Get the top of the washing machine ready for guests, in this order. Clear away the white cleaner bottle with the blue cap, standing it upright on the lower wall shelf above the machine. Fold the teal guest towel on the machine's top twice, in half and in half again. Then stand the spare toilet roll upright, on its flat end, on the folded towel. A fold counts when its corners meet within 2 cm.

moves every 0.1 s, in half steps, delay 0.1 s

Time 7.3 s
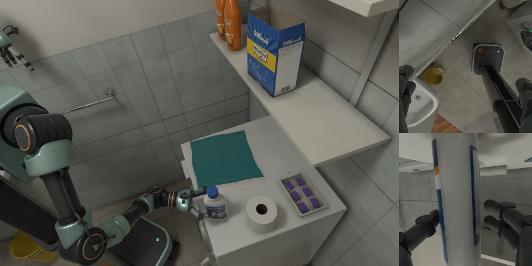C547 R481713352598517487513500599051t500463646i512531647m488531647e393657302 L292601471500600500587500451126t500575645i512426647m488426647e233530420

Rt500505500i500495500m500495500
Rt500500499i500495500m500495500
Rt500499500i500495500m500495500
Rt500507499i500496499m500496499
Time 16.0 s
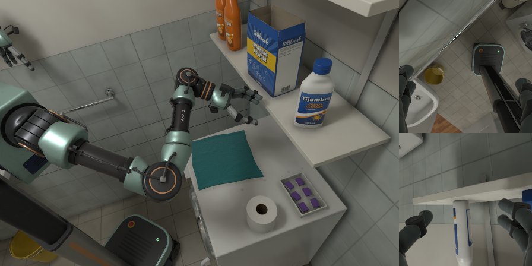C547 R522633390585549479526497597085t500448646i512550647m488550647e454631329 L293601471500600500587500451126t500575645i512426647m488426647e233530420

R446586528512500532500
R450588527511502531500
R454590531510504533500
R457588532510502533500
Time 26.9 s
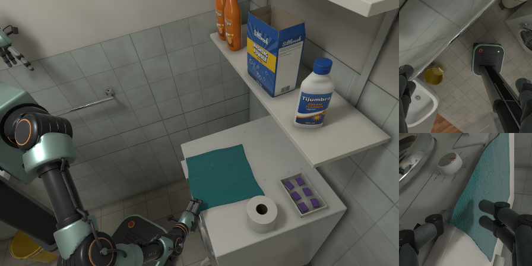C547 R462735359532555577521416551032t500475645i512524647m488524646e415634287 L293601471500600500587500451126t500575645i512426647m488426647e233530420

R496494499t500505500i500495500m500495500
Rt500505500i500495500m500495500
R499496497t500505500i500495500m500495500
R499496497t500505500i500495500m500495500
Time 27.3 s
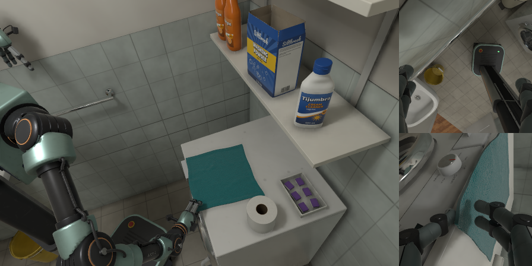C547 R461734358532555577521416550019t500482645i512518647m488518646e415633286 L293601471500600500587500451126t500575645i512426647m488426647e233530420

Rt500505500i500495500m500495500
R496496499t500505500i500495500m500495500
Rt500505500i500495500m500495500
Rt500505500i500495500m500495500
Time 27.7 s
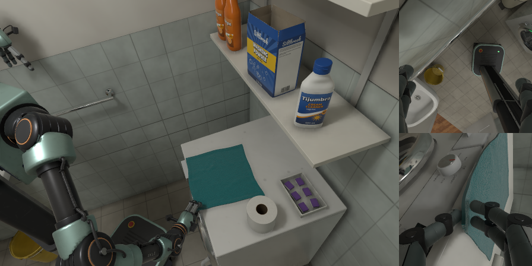C547 R461734358532555577521416550008t500487645i512513647m488513647e415632286 L293601471500600500587500451126t500575645i512426647m488426647e233530420

Rt500505500i500495500m500495500
Rt500505500i500495500m500495500
Rt500505500i500495500m500495500
Rt500506500i500494500m500494500
R499498497t500502499i500493499m500493499
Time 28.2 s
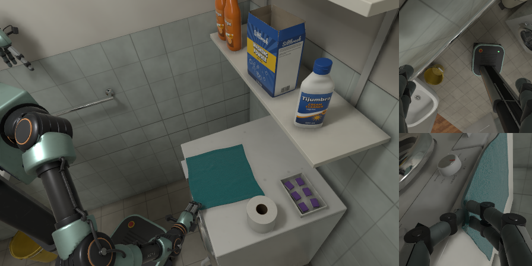C547 R461734358532555577521416550000t500492647i512508648m488508648e415632286 L293601471500600500587500451126t500575645i512426647m488426647e233530420

Ri500492499m500492499
Rt500513494i500489495m500490495
Rt500524488i500483491m500484491
Rt500532482i500478487m500478487
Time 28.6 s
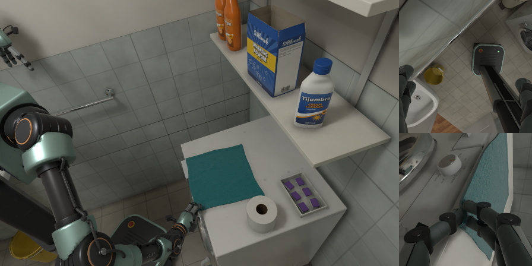C547 R461733358532555577521416550000t500491647i512505648m488505648e415632286 L293601471500600500587500451126t500575645i512426647m488426647e233530420

Rt500530482
hold
R501498503
R511490512501498492500
R525480526500492483500
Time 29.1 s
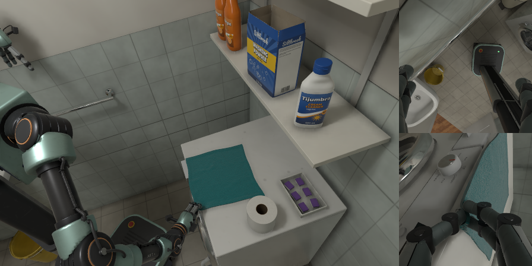C547 R461733358532554577520416550000t500494646i512505648m488506647e415632286 L293601471500600500587500451126t500575645i512426647m488426647e233530420

R542472544496488473500m500478488
R556468559493484470500
R565470571485482470500
R563476575475480468500
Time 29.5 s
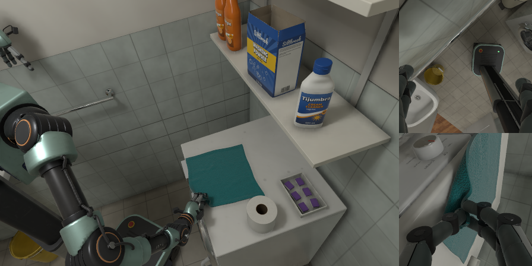C547 R471728368534551579499416554000t500494646i512505647m488506647e420632288 L292601471500600500587500451126t500575645i512426647m488426647e233530420

R551482574468480470500
R538486568467482474500
R525488551475486481500
R511494531484492490500
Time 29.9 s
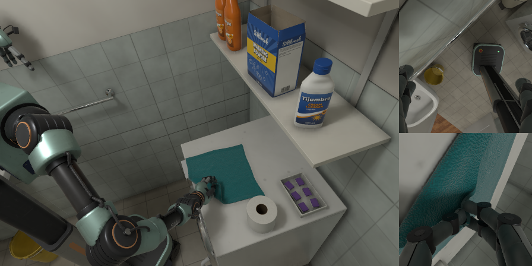C547 R482724384535561571474433570000t500494646i512505647m488505647e430633295 L293601471500600500587500451126t500575645i512426647m488426647e233530420

R500498517489494494500
R496496518491494497500
R499494516491496495500
R505494516492498493500
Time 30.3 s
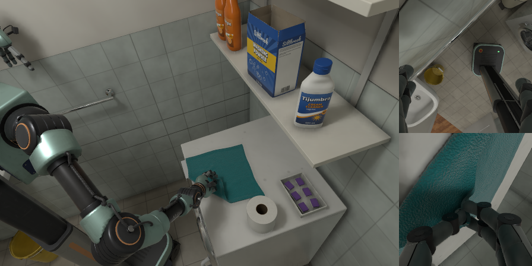C547 R482724387534564569469439573000t500494646i512505647m488505647e430634296 L293601471500600500587500451126t500575645i512426647m488426647e233530420

R505494516490498492500
R503494516489496494500
R502492524484492492500
R504492533474490489500
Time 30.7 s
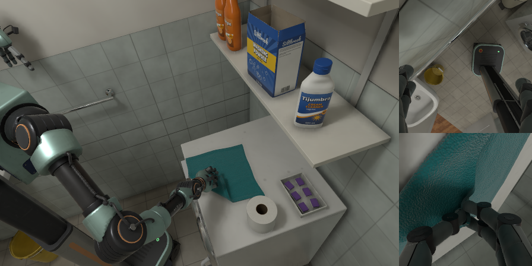C547 R483723392536569563463448577000t500494646i512505647m488505647e431636299 L293601471500600500587500451126t500575645i512426647m488426647e233530420

R484490552467488486500
R456490574460486482500
R436488588457484479500
R434486589457484479500
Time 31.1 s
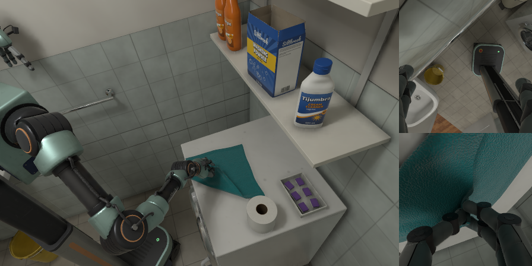C547 R478722403538578550452471583000t500494646i512505647m488505647e427645304 L293601471500600500587500451126t500575645i512426647m488426647e233530420

R424490573458486481500
R412498548462490481500
R406504529465492479500
R408506521467494480500
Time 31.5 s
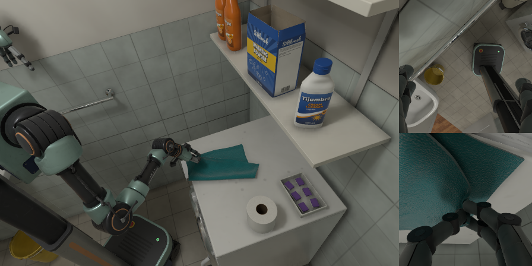C547 R461721416547583530442503582000t500495646i512505647m488505647e404667325 L293601472500600500587500451126t500575645i512426647m488426647e233530420

R438510515475496485500t500527483
R473518505483498488500
R497532503485500488500
R501544504485500488500
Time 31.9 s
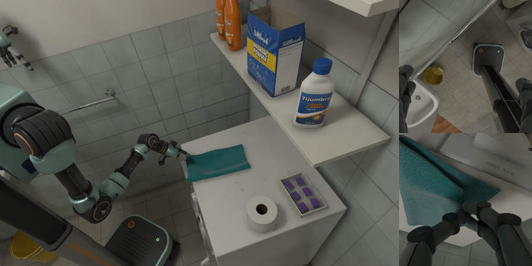C547 R451724419555582518441523578000t500495646i512505647m488505647e381672339 L292601471500600500587500451126t500575645i512426647m488426647e233530420

R497536514491500490500
R494520523
R492506529
R493502527502500501500
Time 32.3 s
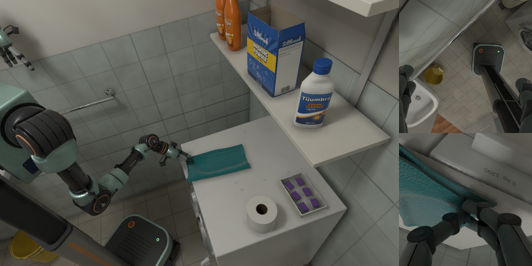C547 R450731424559580513443530576000t500495646i512505647m488505647e377672348 L293601471500600500587500451126t500575645i512426647m488426647e233530420

R497498516
R499498504
hold
hold
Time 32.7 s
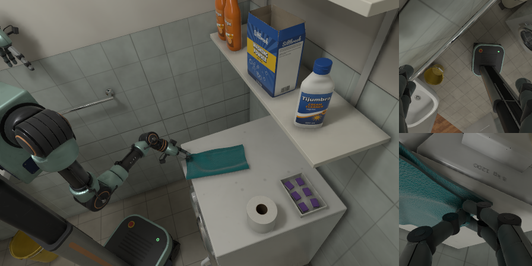C547 R450730426559580513443530577000t500495646i512505647m488505647e377672350 L292601471500600500587500451126t500575645i512426647m488426647e233530420

hold
hold
hold
R501500496
hold
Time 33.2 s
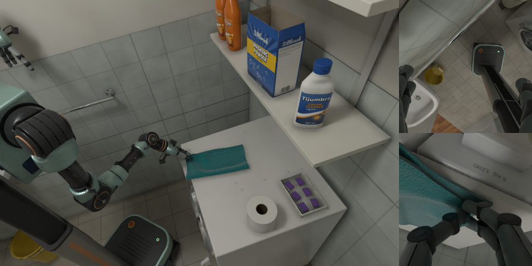C547 R449731426559580513443529577000t500495646i512505647m488505647e377672349 L292601471500600500587500451126t500575645i512426647m488426647e233530420

hold
hold
Rt500523486i500482490m500483491
Rt500503495i500501497m500501498
Rt500478500i500519500m500520501
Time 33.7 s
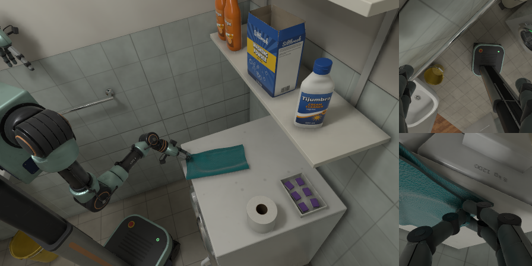C547 R450731426559580513443529577000t500495646i512505647m488505647e377672349 L292601471500600500587500451126t500575645i512426647m488426647e233530420

Rt500465500i500532500m500534500
Rt500467500i500531500m500533500
Rt500481499i500523499m500520499
R499500497i500518499
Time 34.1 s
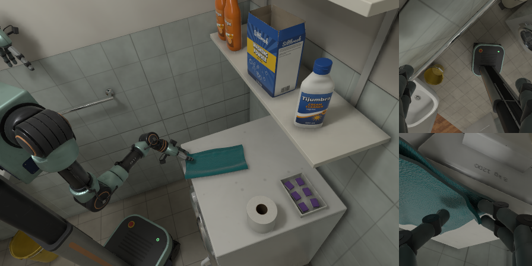C547 R450730426559580513443530577047t500465646i512528647m488532647e377672349 L292601471500600500587500451126t500575645i512426647m488426647e233530420

Ri500515499m500502500
R499502497499500502500i500513500
Ri500511500
Ri500509501
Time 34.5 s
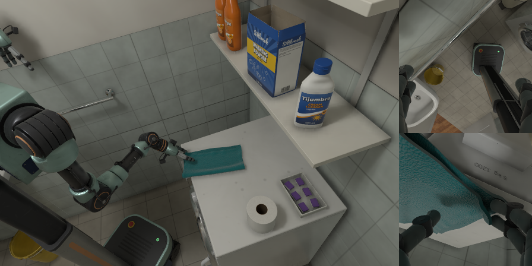C547 R450730426558580514443529577065t500459645i512541645m488540646e377672349 L292601471500600500587500451126t500575645i512426647m488426647e233530420

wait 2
Ri500506501
R496500501499498504500i500505502
R485488506502496511500
R478476507502494518500
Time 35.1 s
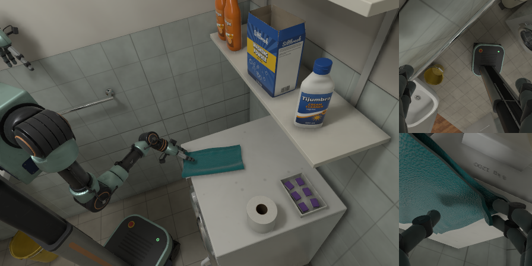C547 R449730426558581514442528576066t500459645i512543646m488540647e377672349 L292601471500600500587500451126t500575645i512426647m488426647e233530420

R478466507501488522500i500498500
R484468505497478522500i500494499
R496476499492472518500i500494499
R508488494487468514500i500496500
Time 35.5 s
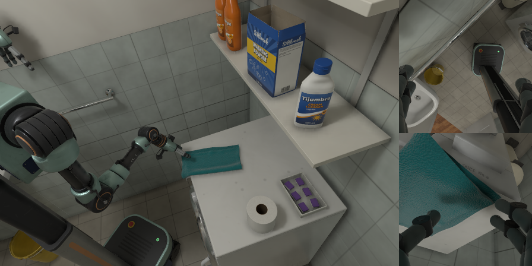C547 R444724428542589519429519568066t500459645i512543647m488540647e382673347 L292601471500600500587500451126t500575645i512426647m488426647e233530420

R518498491483468511500i500498500
R523502489482468511500
R525504489482468509500
R523504489484466509500
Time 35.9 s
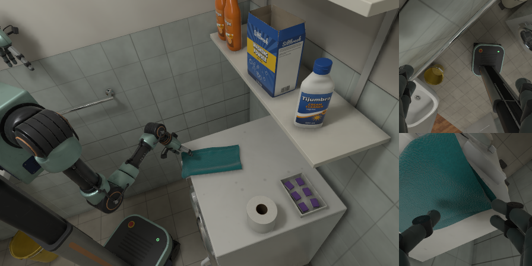C547 R447723427532593517416519551065t500459645i512541647m488540647e391673347 L293601471500600500587500451126t500575645i512426647m488426647e233530420

R524502487484466509500
R524502487485468507500
R524502487487466508500
R524504487487466508500
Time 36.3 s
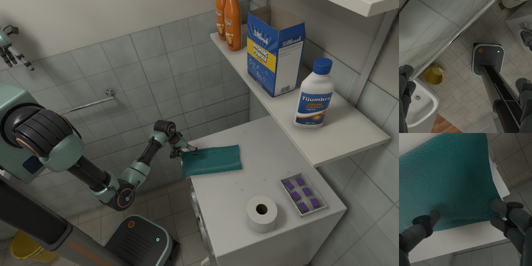C547 R453725425521597512405518524065t500459645i512541647m488540647e404671348 L293601471500600500587500451126t500575645i512426647m488426647e233530420

R525502488487466508500
R523502489489466509500
R524502487489466509500
R524504485489464509500
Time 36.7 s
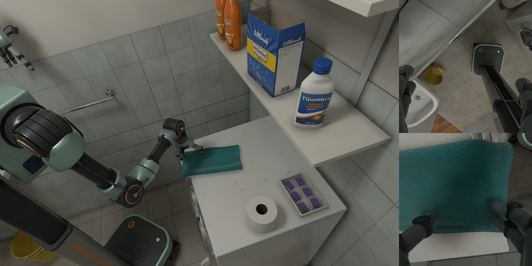C547 R457725422513599507401513498065t500459645i512541647m488540647e412669349 L293601471500600500587500451126t500575645i512426647m488426647e233530420

R524504485490464509500
R524504487492466510500
R524504487492466510500
R522504486495468509500
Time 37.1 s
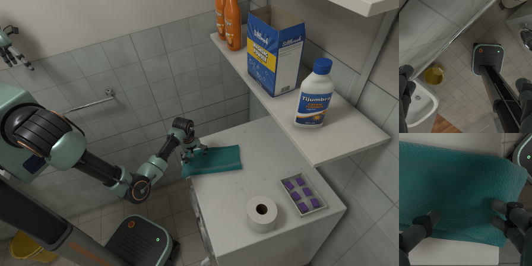C547 R462727420505600503403506475065t500459645i512541647m488540647e417667350 L293601471500600500587500451126t500575645i512426647m488426647e233530420

R517502489496474507500
R511502491498482506500
hold
R501498498500498500500
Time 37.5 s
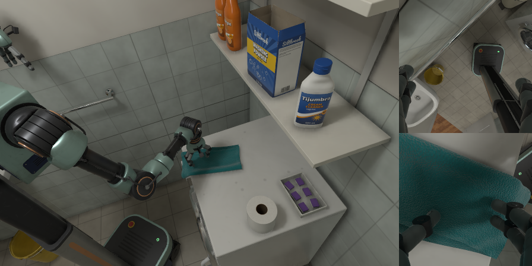C547 R466728418499600500410499456065t500459645i512541647m488540647e422664352 L293601471500600500587500451126t500575645i512426647m488426647e233530420

R499498497
hold
hold
hold
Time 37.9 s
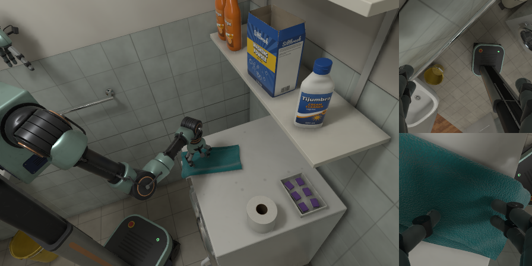C547 R466728418499600500410499456065t500459645i512541647m488540647e422665352 L293601471500600500587500451126t500575645i512426647m488426647e233530420

R497500501
R497504503
R496506505
R496506505
R496506505
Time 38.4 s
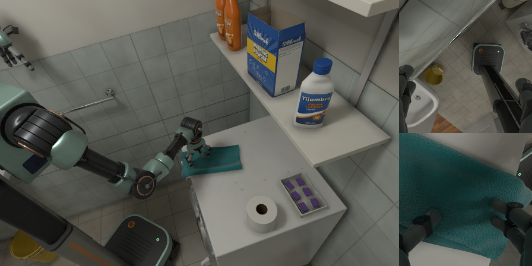C547 R465729419499600500410499456065t500459645i512541647m488540647e421665353 L293601471500600500587500451126t500575645i512426647m488426647e233530420

R496506505501500498500
R496506505
R494506506
R496508505
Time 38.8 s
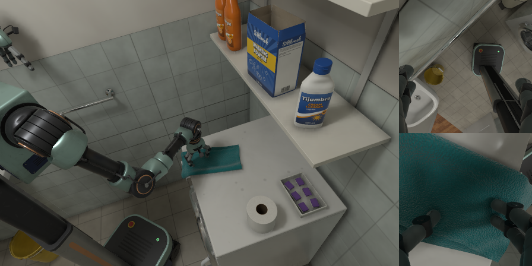C547 R464730420500600500410500456065t500459645i512541647m488540647e420665354 L293601471500600500587500451126t500575645i512426647m488426647e233530420

R497508503
R500508500
R501510498
R499510497
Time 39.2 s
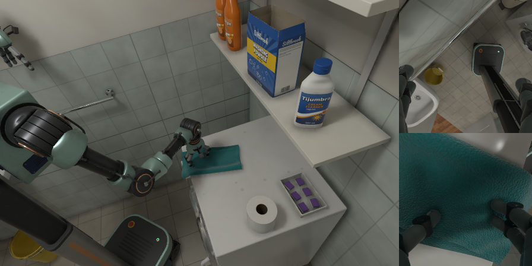C547 R464733421500600500410500456065t500459645i512541647m488540647e419666356 L293601471500600500587500451126t500575645i512426647m488426647e233530420

R499498497t500500501i500499500
hold
hold
hold
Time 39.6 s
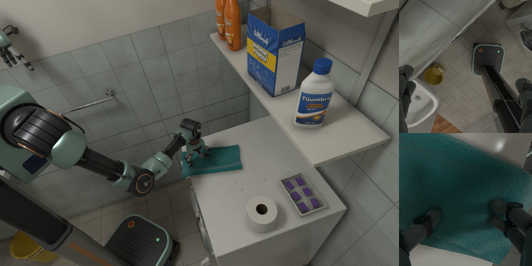C547 R464733421500600500410500456065t500459646i512540646m488540646e419666356 L292601471500600500587500451126t500575645i512426647m488426647e233530420

hold
hold
R505500487500496500500
R507500475500494500500
R510500463500490500500
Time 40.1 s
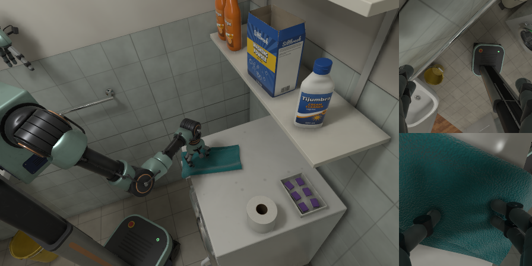C547 R464733419500600500411500454065t500459646i512540646m488540646e420665353 L292601471500600500587500451126t500575645i512426647m488426647e233530420

R513500456500488500500t500501499
R516500453500488500500
R514500452500488500500
R514500454500488500500
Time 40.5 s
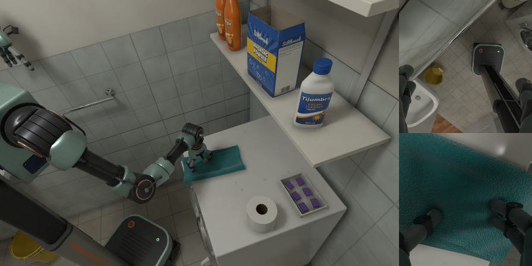C547 R467733412500600500414500448064t500459645i512540646m488540646e422664347 L293601471500600500587500451126t500575645i512426647m488426647e233530420

R514502454500488500500
R511500462500490500500t500500501
R508500469500492500500
R505500480500494500500i500500501
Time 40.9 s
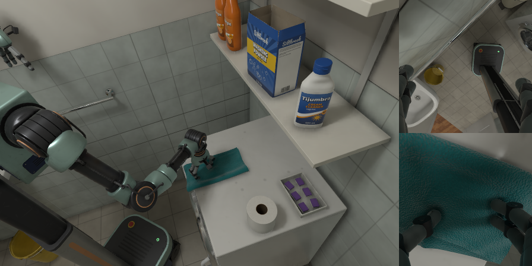C547 R470733403500600500419500441064t500459645i512540646m488540646e425662339 L293601471500600500587500451126t500575645i512426647m488426647e233530420

hold
hold
Rt500499500
R496496499501502498500
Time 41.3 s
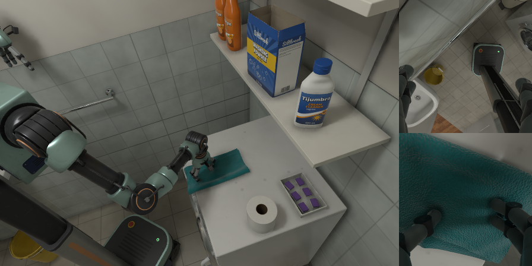C547 R470733401500600500421500439064t500459646i512540647m488540647e426661337 L293601471500600500587500451126t500575645i512426647m488426647e233530420

R488476498503502492500
R478456497503502484500
R463462496507504475500i500500499
R451478496511506468500
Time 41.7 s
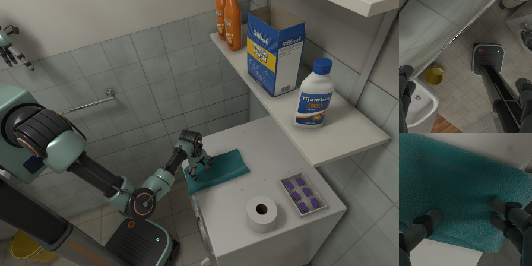C547 R467727401511599502420510441064t500459646i512540647m488540647e423661330 L293601471500600500587500451126t500575645i512426647m488426647e233530420

R444492496516508465500
R447496495519510464500
R454502493518510466500
R458506492520510467500
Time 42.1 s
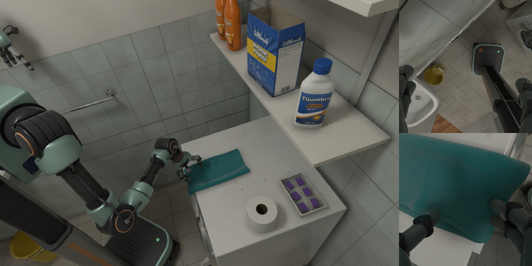C547 R456726400535593512422537449064t500459646i512540646m488540647e405665320 L292601471500600500587500451126t500575645i512426647m488426647e233530420

R462512493522510467500
R468516493522510467500
R473520493522508467500
R477522494522504467500
